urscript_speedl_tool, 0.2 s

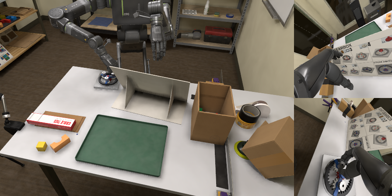R -209 806 1123, -2 100 -1, 85 1 -52, 16, tips 15 32 124, 23 64 125, 6 63 125, -10 41 57, -22 41 51. L 49 566 980, 0 100 0, -11 0 99, 96, tips 15 12 123, 21 -106 124, 4 -106 125, -13 -107 122, -28 -104 102. Base. Camera 871, 1 67 74, 100 -2 0

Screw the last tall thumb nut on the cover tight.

speedl(in_tool([0.004, 0.006, 0.000, 0.02, 0.11, 1.92]), a=5) # right
rq_move(252) # right
set_thumb([-0.001, 0.008, 0.000]) # right
set_index([0.000, 0.000, 0.000]) # right
set_middle([0.000, 0.000, 0.000]) # right
set_ring([0.000, 0.000, 0.000]) # right
set_little([0.000, 0.000, 0.000]) # right
speedl(in_tool([-0.001, -0.002, 0.001, 0.00, 0.00, 0.00]), a=5) # left
rq_move(0) # left
set_thumb([0.000, 0.000, 0.000]) # left
set_index([0.000, 0.000, 0.000]) # left
set_middle([0.000, 0.000, 0.000]) # left
set_ring([0.000, 0.000, 0.000]) # left
set_little([0.000, 0.000, 0.000]) # left
set_base([0.000, 0.000, 0.00])
